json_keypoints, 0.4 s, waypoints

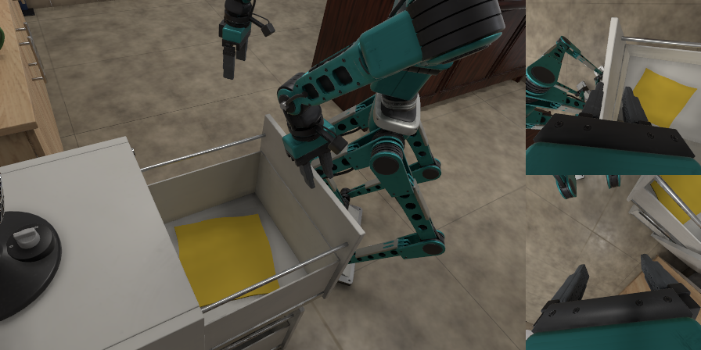R 469 63 750, 0 0 -100, 0 100 0, 94. L 166 378 740, -39 -1 -92, 69 66 -30, 36. Camera 195 942 1326, 11 -66 -74, -95 -28 11
{"right": {"points": [468.7, 62.5, 869.8, 468.5, 5.5, 749.8, 468.5, 119.5, 749.8]}, "left": {"points": [212.9, 379.5, 850.8, 185.2, 396.9, 732.1, 147.1, 360.0, 748.6]}}

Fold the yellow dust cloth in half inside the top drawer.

{"right": {"points": [468.7, 62.5, 870.1, 468.5, 5.5, 750.1, 468.6, 119.5, 750.1]}, "left": {"points": [251.2, 429.3, 791.0, 274.2, 444.7, 671.0, 228.0, 413.8, 671.0]}}
